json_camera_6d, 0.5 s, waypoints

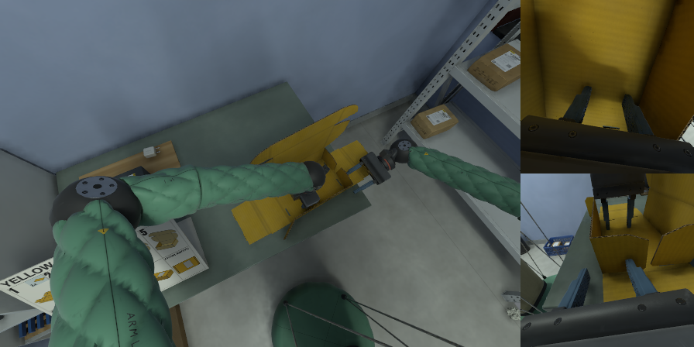R 332 34 873, -82 54 17, -50 -83 25, 58. L 146 91 870, 2 40 92, 44 82 -37, 50. Base. Camera 1655, -3 -39 -92
{"right": {"position": [0.332, 0.034, 0.873], "rotation": [-0.278, -0.120, -0.953, -0.497, -0.831, 0.249], "gripper": 0.058}, "left": {"position": [0.146, 0.091, 0.870], "rotation": [0.896, -0.416, 0.155, 0.443, 0.819, -0.366], "gripper": 0.050}, "base": [0.000, 0.000, 0.000]}

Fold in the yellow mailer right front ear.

{"right": {"position": [0.299, 0.056, 0.865], "rotation": [-0.276, -0.122, -0.953, -0.497, -0.831, 0.250], "gripper": 0.022}, "left": {"position": [0.145, 0.094, 0.876], "rotation": [0.896, -0.416, 0.156, 0.443, 0.819, -0.365], "gripper": 0.050}, "base": [0.000, 0.000, 0.000]}
